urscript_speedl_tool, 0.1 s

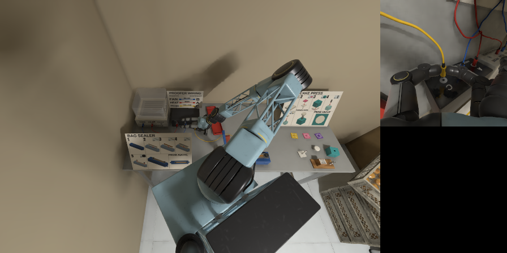R 36 1047 650, -56 82 12, -83 -56 0, 7, tips 0 -16 157, 30 124 157, 0 14 160, -30 124 157. Base. Head -32 57. Camera 1094, 0 84 54, 100 0 0

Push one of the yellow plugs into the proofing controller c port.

speedl(in_tool([-0.018, -0.008, 0.043, 0.00, 0.00, 0.00]), a=5)
rq_move(255)
set_thumb([0.000, 0.000, 0.000])
set_index([0.000, 0.000, 0.000])
set_middle([0.000, 0.000, 0.000])
set_ring([0.000, 0.000, 0.000])
set_base([0.000, 0.000, 0.00])
set_head([0.00, 0.00])
